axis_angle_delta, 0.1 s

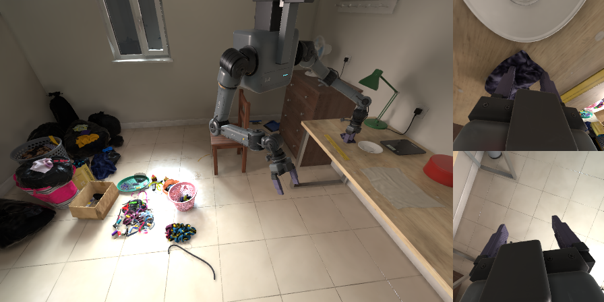R 446 -249 963, 57 0 -82, 0 -100 0, 94. L 333 610 813, 0 0 -100, -9 -100 0, 54. Base. Camera 765 -820 1607, -65 47 -60, 59 81 0

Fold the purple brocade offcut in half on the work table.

right position: 0.0 -0.1 0.0
left position: -0.1 -0.2 -0.3; rotation: -0.97 0.22 -0.09 0.4
base: 0.0 0.0 0.0
